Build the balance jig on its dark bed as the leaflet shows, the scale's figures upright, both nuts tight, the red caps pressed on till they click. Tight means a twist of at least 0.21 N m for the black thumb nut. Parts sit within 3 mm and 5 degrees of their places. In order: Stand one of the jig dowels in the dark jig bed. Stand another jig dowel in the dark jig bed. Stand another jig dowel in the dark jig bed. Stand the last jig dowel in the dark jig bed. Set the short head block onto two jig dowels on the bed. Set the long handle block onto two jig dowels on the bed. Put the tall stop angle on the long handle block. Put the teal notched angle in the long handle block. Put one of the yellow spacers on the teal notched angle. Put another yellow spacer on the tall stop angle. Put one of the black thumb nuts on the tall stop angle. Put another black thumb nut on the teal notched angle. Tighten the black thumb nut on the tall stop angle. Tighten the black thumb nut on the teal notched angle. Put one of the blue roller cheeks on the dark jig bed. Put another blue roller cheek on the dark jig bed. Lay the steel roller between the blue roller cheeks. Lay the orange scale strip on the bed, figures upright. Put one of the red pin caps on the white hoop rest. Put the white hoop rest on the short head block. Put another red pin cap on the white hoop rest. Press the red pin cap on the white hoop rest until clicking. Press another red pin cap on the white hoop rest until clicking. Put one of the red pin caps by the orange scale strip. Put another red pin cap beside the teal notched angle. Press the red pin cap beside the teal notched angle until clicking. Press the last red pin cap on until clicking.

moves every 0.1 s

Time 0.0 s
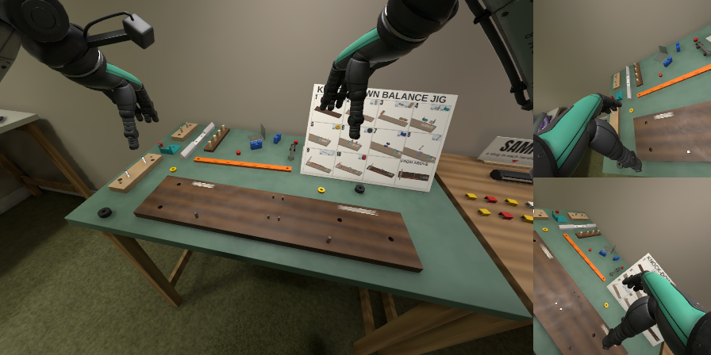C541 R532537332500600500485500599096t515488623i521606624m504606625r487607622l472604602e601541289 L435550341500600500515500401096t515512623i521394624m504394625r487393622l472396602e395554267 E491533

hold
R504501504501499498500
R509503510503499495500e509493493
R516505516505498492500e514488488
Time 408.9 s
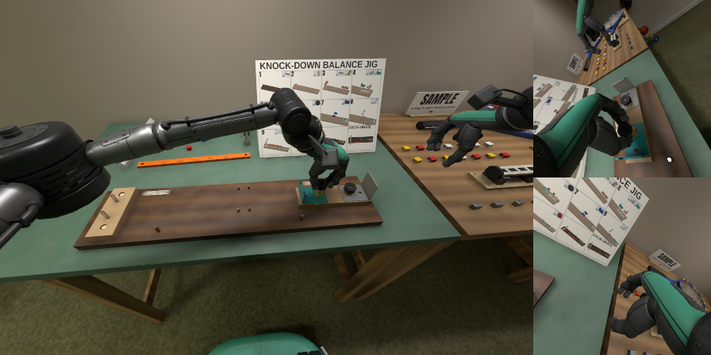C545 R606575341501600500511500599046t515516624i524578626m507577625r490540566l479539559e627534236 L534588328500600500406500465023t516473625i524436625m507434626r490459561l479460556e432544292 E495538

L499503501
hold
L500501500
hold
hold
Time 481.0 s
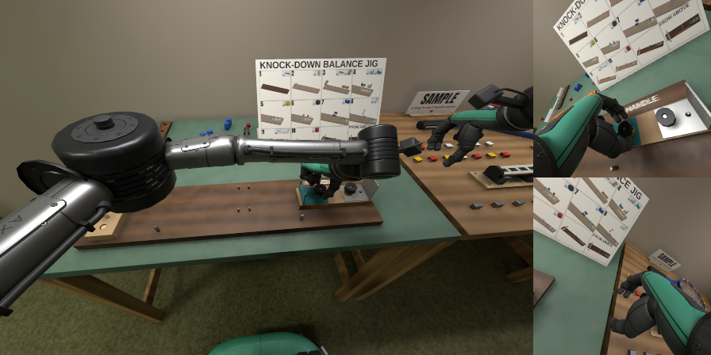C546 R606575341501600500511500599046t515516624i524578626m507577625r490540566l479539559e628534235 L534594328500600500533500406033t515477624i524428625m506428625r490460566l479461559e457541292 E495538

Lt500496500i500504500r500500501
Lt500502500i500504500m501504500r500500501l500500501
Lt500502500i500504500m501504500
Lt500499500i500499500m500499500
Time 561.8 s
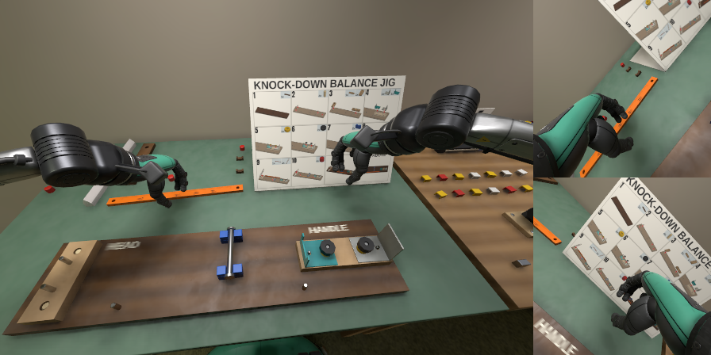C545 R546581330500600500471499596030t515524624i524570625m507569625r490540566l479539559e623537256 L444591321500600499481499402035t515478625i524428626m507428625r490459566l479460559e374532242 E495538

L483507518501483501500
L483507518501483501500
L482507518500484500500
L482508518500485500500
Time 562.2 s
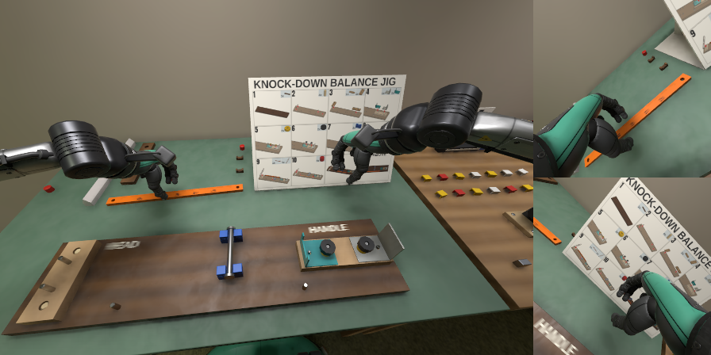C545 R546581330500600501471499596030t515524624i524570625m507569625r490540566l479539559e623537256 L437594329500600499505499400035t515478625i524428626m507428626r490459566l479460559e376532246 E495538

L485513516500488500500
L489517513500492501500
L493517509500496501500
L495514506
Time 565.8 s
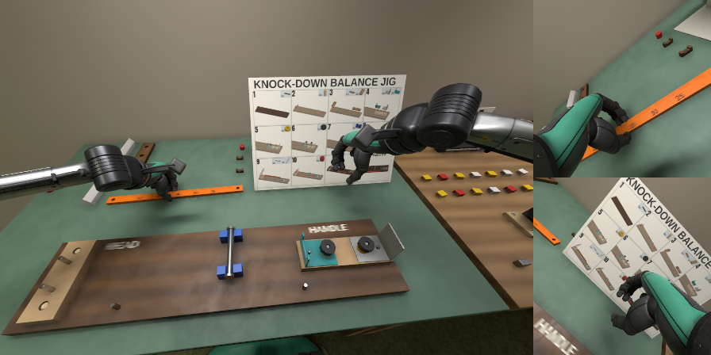C545 R546581330500600500471499596030t515524624i524570625m507569625r490540566l479539559e623537256 L432608334500600500516500401017t515468624i524437626m507436625r490459558l479459553e378536251 E495538

L500498500t502484495i499510497m499508497l500499498
L500496500t502486495i499509497m499507497r499499498
L500493499t502488496i499508497m499506497e500495499
L500492499t502489497i499507498m500505498r499499499
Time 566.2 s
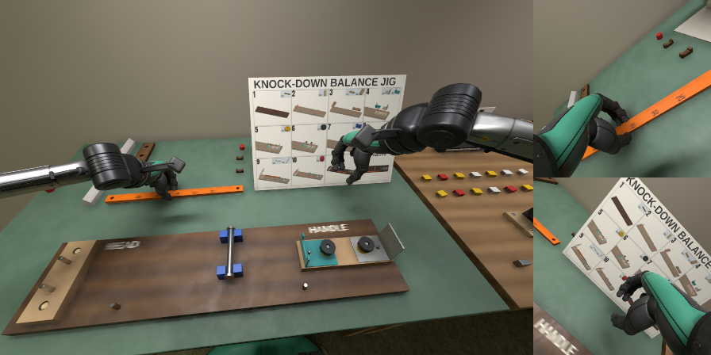C545 R546581330500600500471500596030t515524624i524570625m507569625r490540566l479539559e623537256 L432606334500600500516500401017t515469624i524437625m506437625r490458556l478458551e378536250 E495538

L500492499
L500492500t502485496i499508498r500499500
L500493501m499505498
L499495500m499506498
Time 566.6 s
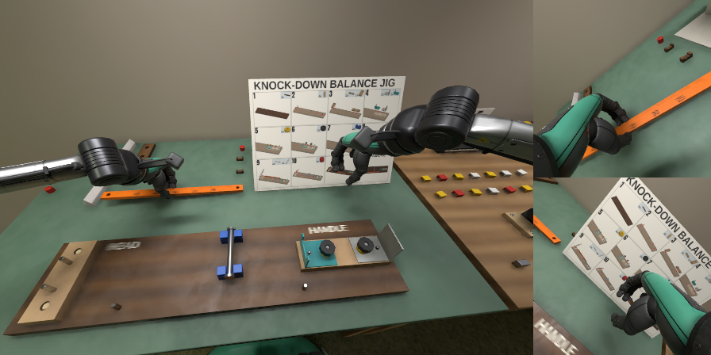C545 R546582330500600500471499596030t515524624i524570625m507569625r490540566l479539559e623537257 L432604334500600500516500401017t515469624i524437626m507436625r490457556l478458551e378535250 E495538

Lt501486496
Lt501487496
Lm500505498
Lt501488497
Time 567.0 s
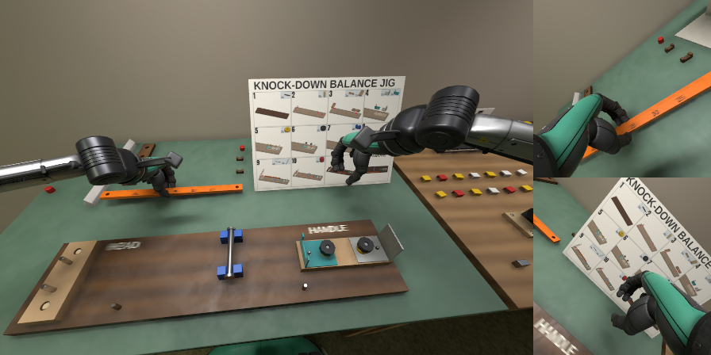C545 R546582330500600500471499596030t515524624i524570625m507569625r490540566l479539559e623537257 L432603334500600500516500401017t515469624i524437626m506436625r490457556l478458551e377535250 E495538

L500499500m500505499
L501494500i499508498
L501489500i499507498
L500484499t502489497
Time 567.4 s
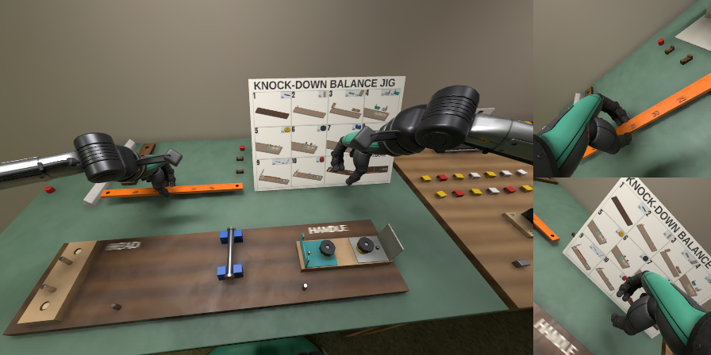C545 R546582330500600500471499596030t515524624i524570625m507569625r490540566l479539559e623537256 L432601334500600500516500401017t514470624i524438626m506436625r490457556l478458551e377534250 E495538

L500481498t502490497i499506498m500504498
L500479496501501499500t502491498m500503499
L501481493501502497500t501492498i499505498
L500481491501503497500t501491498
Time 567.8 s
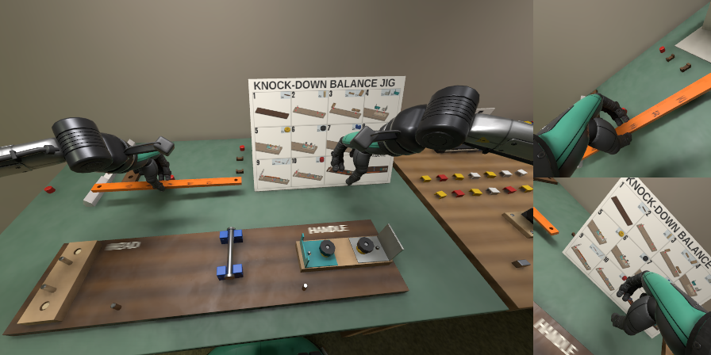C545 R546582330500600500471499596030t515524624i524570625m507569625r490540566l479539559e623537256 L432593333502600501515501401018t515470625i524438626m507437625r490457556l478458551e376533246 E495538

L501481491501503497500
L500486492500502497500t501490498
L500490495t502489497i499506498
L500495497
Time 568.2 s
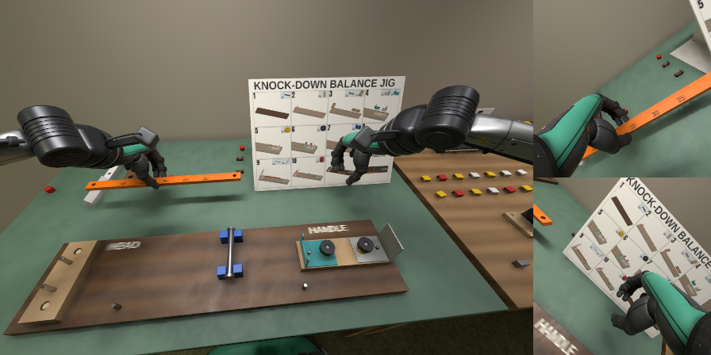C545 R546582330500600500471499596030t515524624i524570625m507569625r490540566l479539559e623538257 L433587330506600502512501401018t515470625i524437625m507436625r490457556l478458551e374533241 E495538

L500498499t502490497
hold
hold
Lt501489497i499507498m500504498 B497501500
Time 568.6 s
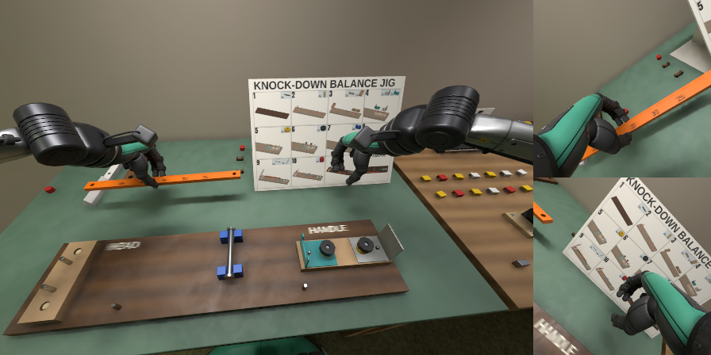C545 R546582330500600500471499596030t515524624i524570625m507569625r490540566l479539559e623537257 L433587329506600502512501401018t515470624i524437625m507436625r490457556l478458551e374532241 E495538

Lt501488497m500505498 B488505500
B475511500
Lt501487496 B463517500
B454520500
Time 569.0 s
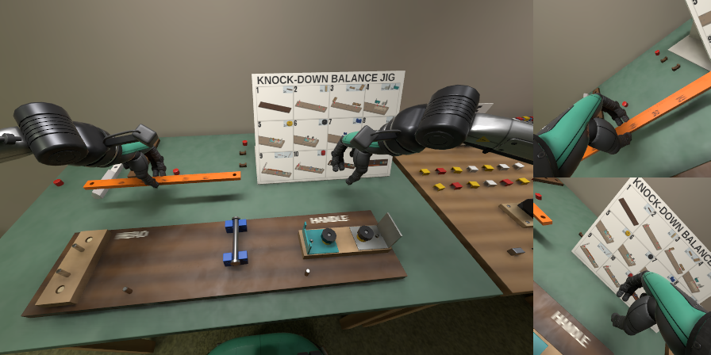C546 R546582330499600500471500596030t515524624i524570625m507569625r490540566l479539559e621537252 L432587329505600501512500401017t515469624i524437625m507437625r490457556l478458551e373532237 E495538

B449522500
B449522500
B453521500
B460518500
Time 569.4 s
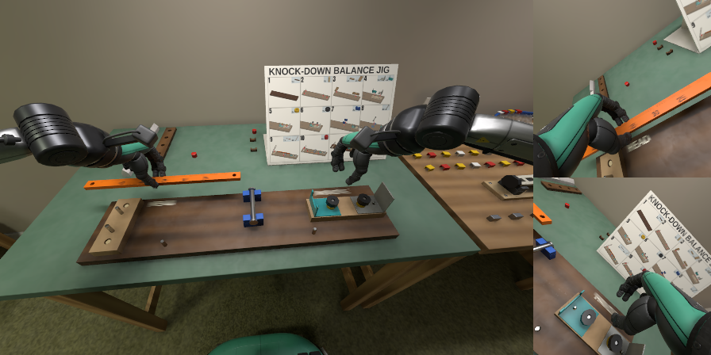C545 R546581330500600501471499596030t515524624i524570625m507569625r490540566l479539559e623538257 L433587330506600502512501401017t515469624i524437625m507436625r490457556l478458551e374533242 E495538

B470514500
B483508500
hold
hold
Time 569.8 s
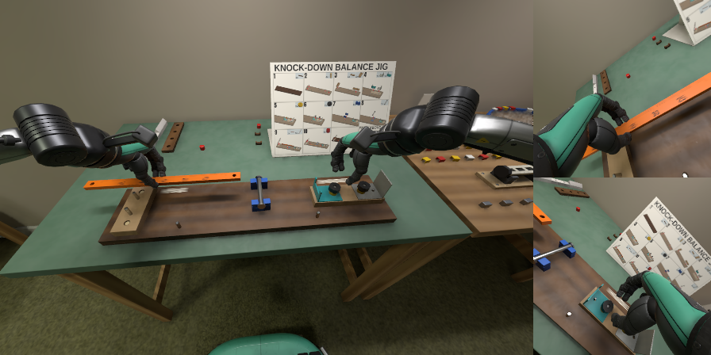C545 R546581331500600501471499596030t515524624i524570625m507569625r490540566l479539559e624538258 L433587330506600502512501401017t515469624i524437625m507436625r490457556l478458551e375533243 E495538

hold
hold
hold
hold
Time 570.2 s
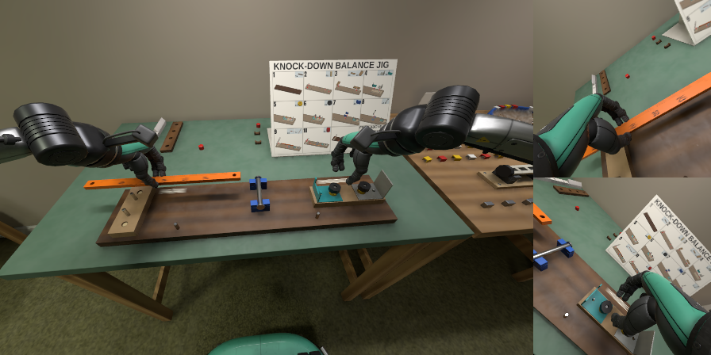C545 R546581330500600501471499596030t515524624i524570625m507569625r490540566l479539559e623538257 L433587329506600502512501401017t515469624i524437625m507436625r490457556l478458551e374532241 E495538

hold
hold
L505499498t503487497i498508498m499505498
L509499493
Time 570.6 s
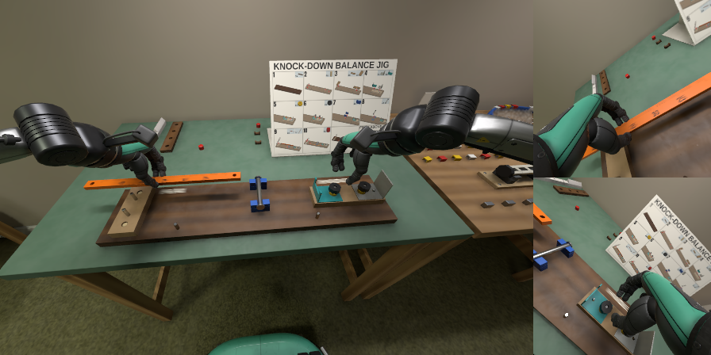C545 R546582330500600500471500596030t515524624i524570625m507569625r490540566l479539559e623537256 L433587329506600501512501401017t515469624i524437625m507436625r490457556l478458551e374532241 E495538

L514499490
L517499490
L519499489499500500500t501489497i499508498m500504499
L520499488t501490497i499507498m500503499
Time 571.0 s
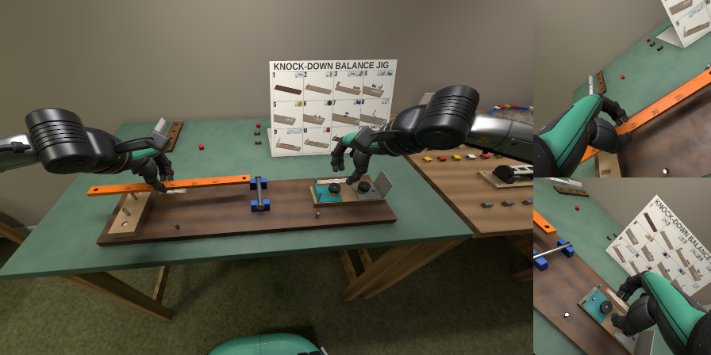C545 R546582330500600500471499596030t515524624i524570625m507569625r490540566l479539559e623537257 L440587325505600501512500401017t516469625i523437626m506437625r490457556l478458551e375532244 E495538

L520499488t500491497
L520499488500500501500i499506498m500503499
L520500488t501492498
L521500487499499500500t501490497i499506498
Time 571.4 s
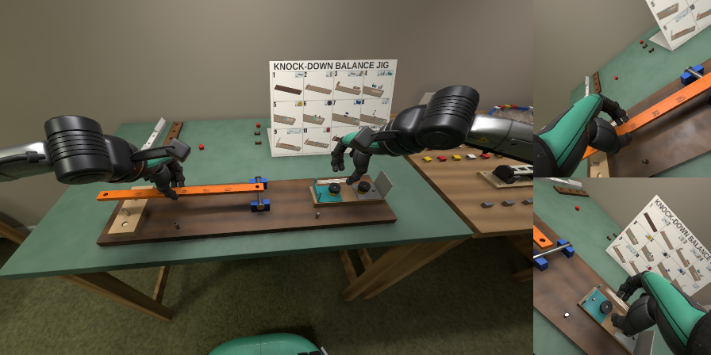C545 R546582330500600500471499596030t515524624i524570625m507569625r490540566l479539559e623538257 L447587320505600501512500401018t515470624i523437626m506437625r490457556l478458551e377532248 E495538

L520500487t502488497i499507498m500504499
L520499488499500500500t502487497e509494515
L520499488t502486496i499508497m500505498e509493515
L520500488t501487496
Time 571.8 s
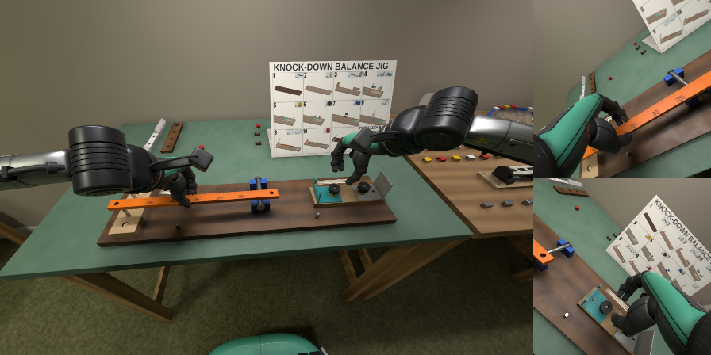C545 R546582330500600500471499596030t515524624i524570625m507569625r490540566l479539559e623538257 L456587315505600500513499401017t515469624i523437626m507436625r490457556l478458551e380530254 E495538

L521501489499500500500t501488497i499508498
L522500491i499507498m499504499
L522501493
L523501495
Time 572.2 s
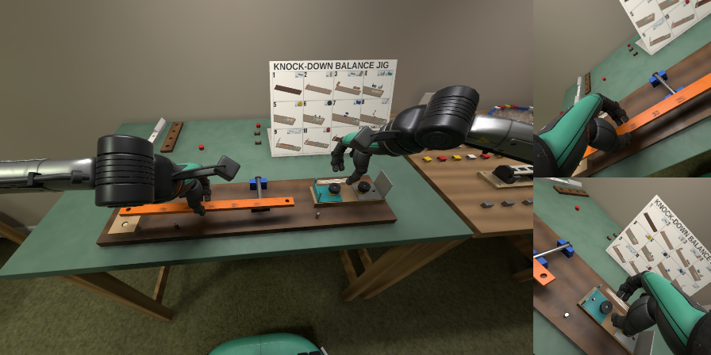C545 R546582330500600500471499596030t515524624i524570625m507569625r490540566l479539559e623538257 L465587311505600499513499401017t515470625i523437626m506437625r490457556l478458551e385529262 E495538

L523501498t501489497
L524502500t501490497e521496523
L524502500i500506498
L523502500m500503499
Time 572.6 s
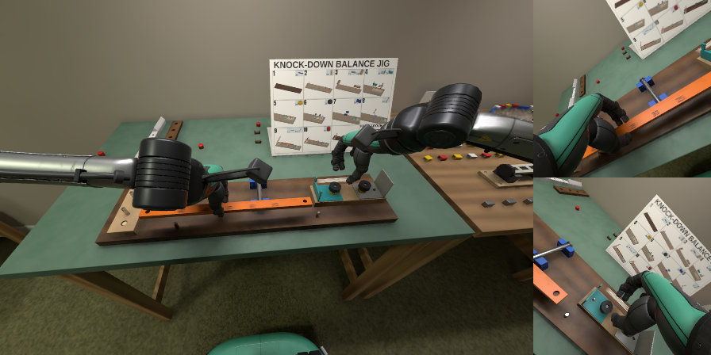C546 R546581330500600500471500596030t515524624i524570625m507569625r490540566l479539559e623537256 L476588310504600499513498401018t515470624i523437625m506437625r490457556l478458551e393527271 E495538

L523502501
L521505501m500504498
L514510500t501489497i499507498
L506514500
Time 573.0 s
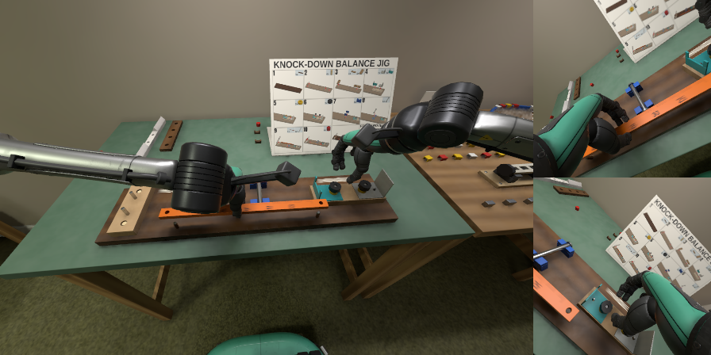C546 R546581330500600501471499596030t515524624i524570625m507569625r490540566l479539559e623537256 L485590310504600499513498401017t515470624i524437625m506437625r490457556l478458551e401528278 E495538

L501513500t502488496
L500509499t502487496i498507498
L500505499m500505498
Lt502486496i498509498m500506498
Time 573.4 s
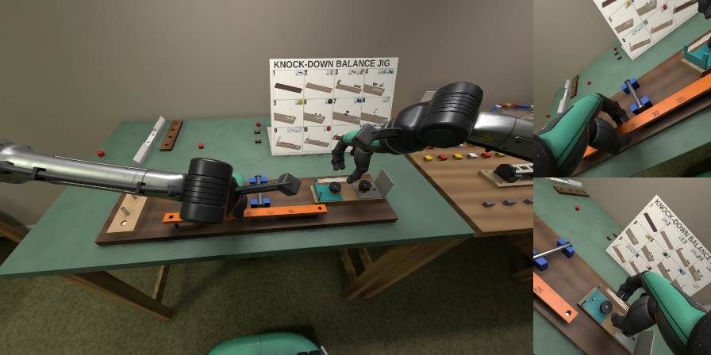C546 R546581330500600500471499596030t515524624i524570625m507569625r490540566l479539559e623537256 L485594310505600499513498401017t515469624i524437625m506436625r490457556l478458551e402530279 E495538

Lt502485495i499509497
L500499500t502484495
Lt502485496
hold
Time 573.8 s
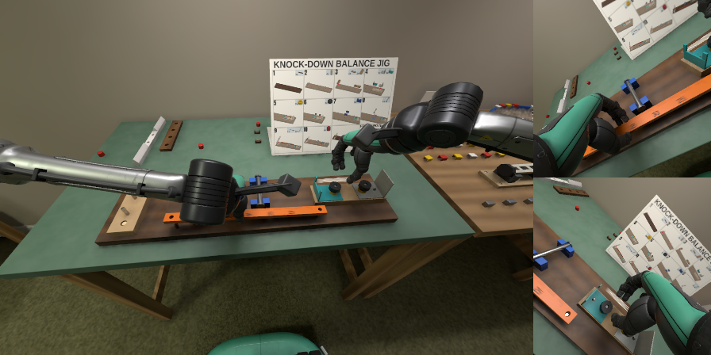C546 R546581330500600500471499596030t515524624i524570625m507569625r490540566l479539559e623537256 L485595310505600499513498401017t515469624i524437625m507437625r490457556l478458551e402530279 E495538

hold
hold
Lt502486496
Li499508498
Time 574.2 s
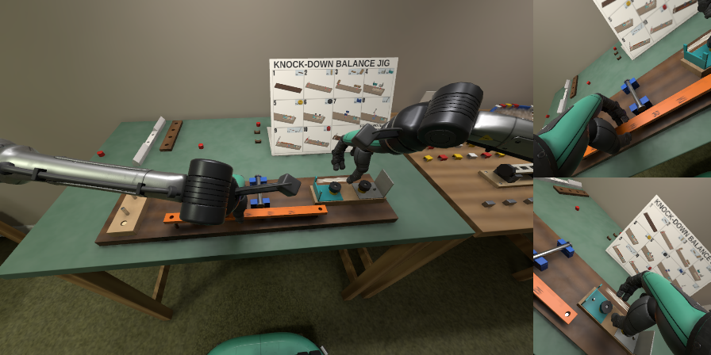C546 R546581330500600500471499596030t515524624i524570625m507569625r490540566l479539559e623537256 L485594310505600499513498401017t515469624i524438625m507437625r490457556l478458551e401530279 E495538

Lt502487496m499505498
hold
Lt501488497
Li498507498m500504499
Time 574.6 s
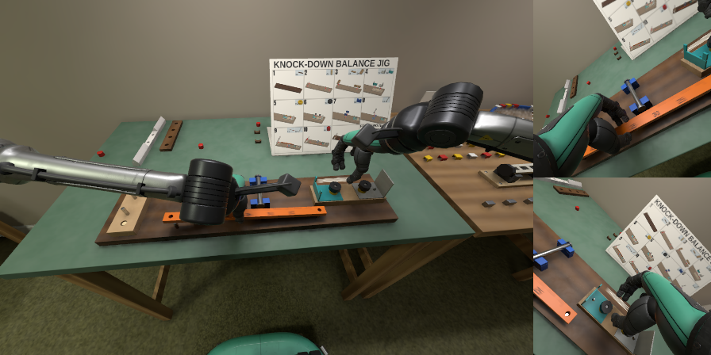C546 R546581330500600500471499596030t515524624i524570625m507569625r490540566l479539559e623537256 L485594310505600499513498401017t515469624i524437626m506437625r490457556l478458551e401530279 E495538

L500500499499499500500
L500500499498499500500t502488497
L500501500497500499500t502489497i499507498
L500501500497500499500t502490497e499498498
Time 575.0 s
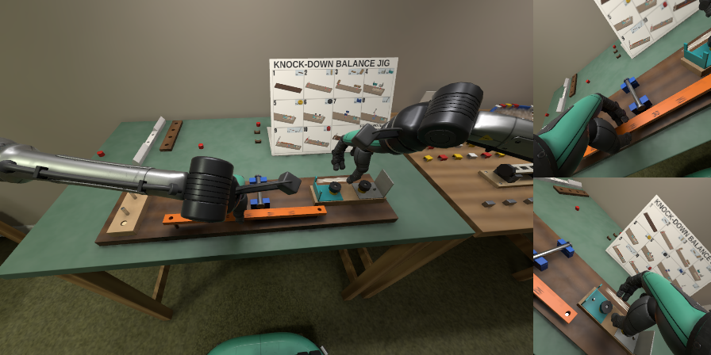C546 R546581330500600500471499596030t515524624i524570625m507569625r490540566l479539559e623537256 L485595310505600496514496401017t515469624i523437626m506436625r490457556l478458551e401531279 E495538

L500501500e500497499
L500500500499500499500i499506498m500503499
hold
Lt501489497i499507498m500504499
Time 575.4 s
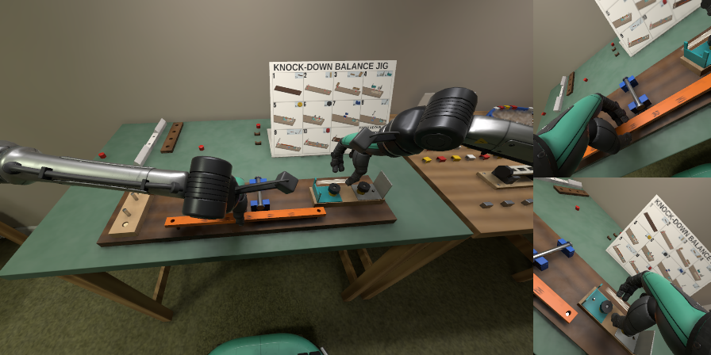C545 R546582330500600500471499596030t515524624i524570625m507569625r490540566l479539559e623538257 L485597311506600494514493401018t515470624i523437626m507436625r490457556l478458551e401531279 E495538

Lt501488497
Li499508498
hold
L500500499502500500500t501489497
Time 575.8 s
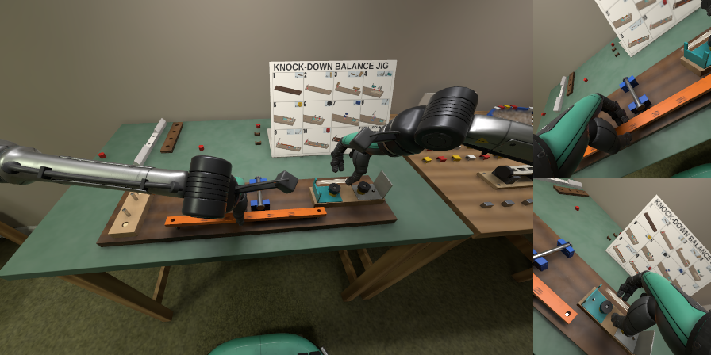C545 R546582330500600500471499596030t515524624i524570625m507569625r490540566l479539559e623538257 L485596311506600494514494401017t515469624i523437626m507436625r490457556l478458551e401531279 E495538

L500500499505501501500i499507498
L501500499506502501500t501490498
Lt501491498i499506498m500503499
hold
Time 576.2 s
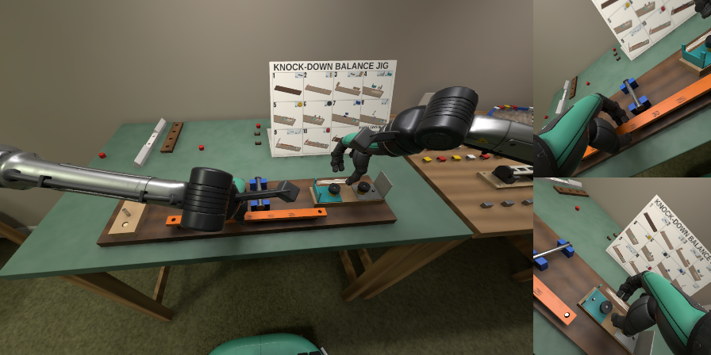C545 R546582330500600500471499596030t515524624i524570625m507569625r490540566l479539559e623538257 L485597311505600501512500401018t515470625i523437626m507436625r490457556l478458551e401532279 E495538

Lt501492498i500505498
Lm499502499
Lt501493498r500500501l500500501
hold
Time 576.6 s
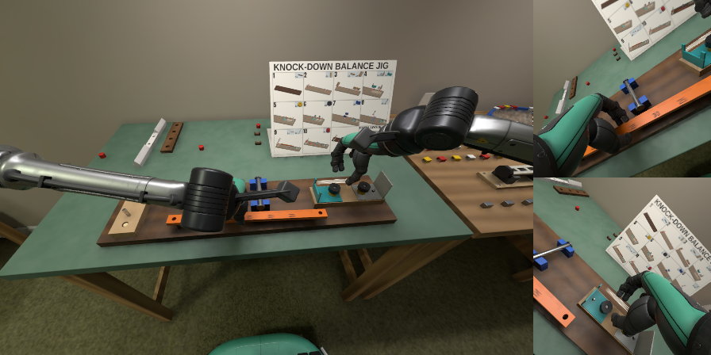C545 R546582330500600500471499596030t515524624i524570625m507569625r490540566l479539559e623538257 L485597311505600500512500401018t515470625i524437625m506436625r490457556l478458551e401532279 E495538

Lt501491498m500503499
Lt502488497i499506499m500504499
L499500499500499500500t502487496i499507498m500505498r500500499l501500499
hold
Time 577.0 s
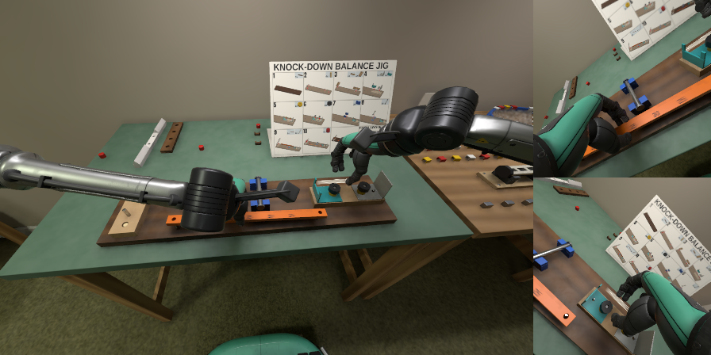C545 R546582330500600500471499596030t515524624i524570625m507569625r490540566l479539559e623538257 L485597310505600500512500401018t515469624i524437626m506436625r490457557l478458552e401532279 E495538

L500500499500498500500t502489497l500500499
L500500500m500504498
hold
L500501500500500501500
